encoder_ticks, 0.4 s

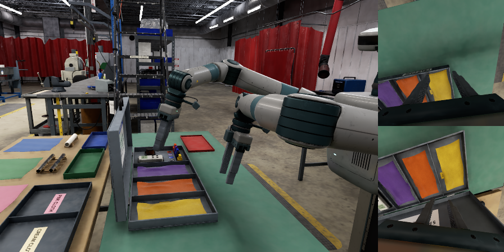R joints 116 33 -115 83 -80 70 -108, 761 -233 230, 31 1 -95, 39 91 14, 41. L joints 101 5 -93 105 -93 87 -82, 533 -98 159, 23 -1 -97, 5 100 0, 73. Torso joints 659. Base. Camera 819 674 537, -18 -95 -24, -98 18 2
3369,2423,739,2997,1137,2843,818,41,3198,2102,991,3245,985,3039,1113,73,659,0,0,2048

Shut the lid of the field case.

3424,2480,745,3012,1133,2843,959,37,3203,2158,987,3351,965,3039,1144,82,659,0,0,2048
